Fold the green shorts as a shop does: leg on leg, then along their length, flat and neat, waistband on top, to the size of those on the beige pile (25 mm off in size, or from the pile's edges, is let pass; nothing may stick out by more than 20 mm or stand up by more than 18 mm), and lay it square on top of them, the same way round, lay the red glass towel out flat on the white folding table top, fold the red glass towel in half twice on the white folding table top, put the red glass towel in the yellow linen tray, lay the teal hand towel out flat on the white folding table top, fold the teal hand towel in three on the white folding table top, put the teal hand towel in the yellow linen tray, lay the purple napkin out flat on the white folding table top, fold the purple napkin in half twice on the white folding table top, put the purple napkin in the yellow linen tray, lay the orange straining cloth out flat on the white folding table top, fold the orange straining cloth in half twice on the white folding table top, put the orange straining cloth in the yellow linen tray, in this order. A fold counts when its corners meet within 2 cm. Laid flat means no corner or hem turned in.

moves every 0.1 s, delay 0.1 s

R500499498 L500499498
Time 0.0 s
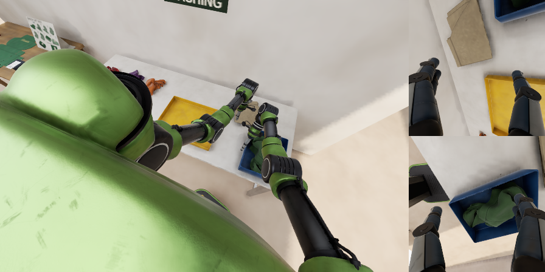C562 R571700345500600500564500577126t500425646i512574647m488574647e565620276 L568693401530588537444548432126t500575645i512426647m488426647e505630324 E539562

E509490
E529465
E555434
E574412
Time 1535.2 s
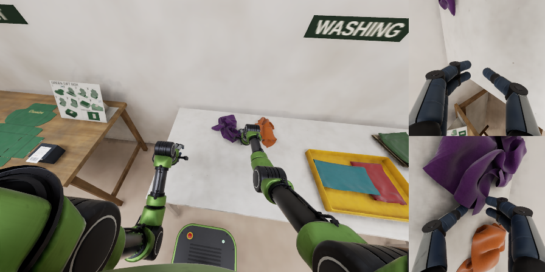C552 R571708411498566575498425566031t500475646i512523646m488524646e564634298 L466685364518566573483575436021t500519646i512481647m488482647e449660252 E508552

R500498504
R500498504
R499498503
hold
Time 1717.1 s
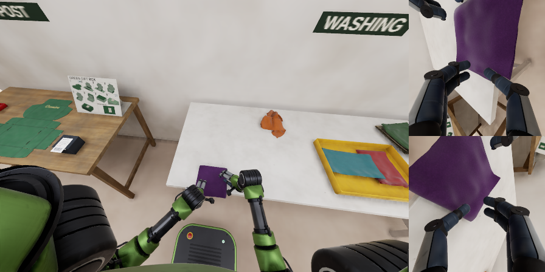C552 R529697327447567552452426547024t500479646i512520647m488520647e559657221 L497700317520568570481573435024t500521646i512480646m488480647e425653231 E508552

R501499475502512505500t500497500i500503500m500503500 L493500491504505497500t500503500i500497500m500497500
R499501476502513507500t500498500 L493500491503504495500
R498502476502513508500t500497500i500504500m500503500 L493501492503504494500t500503500i500497500m500497500
R497504476502513508500 L493502492503503493500t500502500
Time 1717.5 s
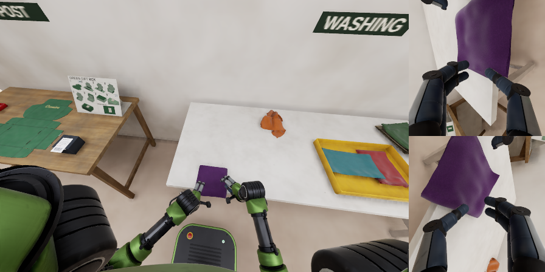C552 R530697319452563562464422551029t500476646i512522647m488523647e561654209 L495699314527564572480577439029t500524646i512477647m488478647e420650227 E508552

R497504476502513509500t500497500i500504500m500503500 L494503491503503493500t500503500i500497500m500496500
R497505476502513509500m500503500 L494503491503503492500
R497507477502513509500t500497500i500503500m500504500 L494503491503503492500t500503500i500497500m500497500
R497508478502513509500 L494504491502504492500t500503500i500497500m500498500
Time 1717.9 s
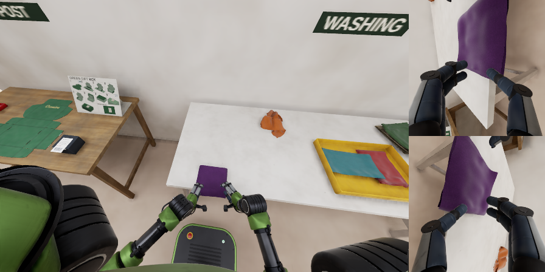C552 R529698312457556570480418554036t500473646i512526647m488525647e565649197 L493700312535559573484580443035t500527646i512475647m488474647e416647220 E508552

R497508480502513510500t500496500i500503500m500503500 L495505492502504492500t500503500i500496500m500497500
R497509484502513510500 L496506493502503492500t500503500
R497511487502512509500t500497500i500504500m500503500 L496507494503503493500t500503500i500497500m500496500
R497515490503510505500t500495500i500506500m500506500 L497511494504502495500t500506500i500495500m500494500
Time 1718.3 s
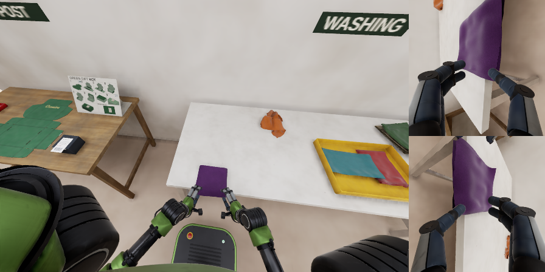C552 R528700305463550578499416553042t500470646i512529647m488529647e571644189 L492702309543553573490583445042t500530646i512471647m488471647e415643213 E508552

R496519493504508501500t500497500i500504500m500504500 L497516495505501497500t500503500i500497500m500497500
R495522495505505498500t500493500i500506500m500507500 L498519495505500498500t500507500i500493500m500493500
R494522497504504497500t500497500i500503500m500503500 L498520496504500499500t500503500i500496500m500497500
R495518498503503498500t500494500i500505500m500506500 L499518497503500500500t500506500i500494500m500494500
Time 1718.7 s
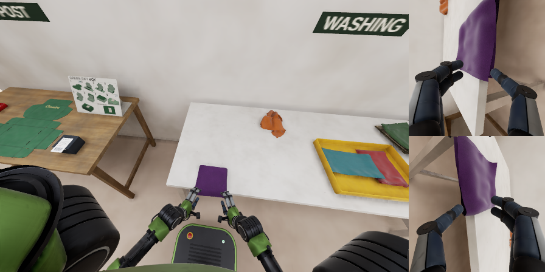C552 R527707302470545584507413549051t500465646i512534647m488534647e580642189 L491706307547547575493586450051t500535646i512467647m488467647e414641210 E508552

R496514499502502499500i500504500 L499514498502500500500
R498509499t500497500m500503500 L500508499t500503500
R499504500501500499500
L500501500
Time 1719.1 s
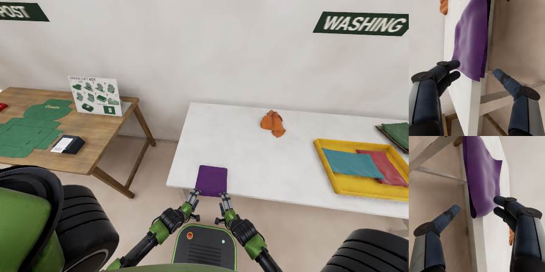C552 R525712302473543586507412547061t500460646i512538647m488539647e585643194 L491712306547544576493588453061t500540646i512462647m488462647e412641211 E508552

R500500500
hold
hold
R500501501 L501501501501500500500
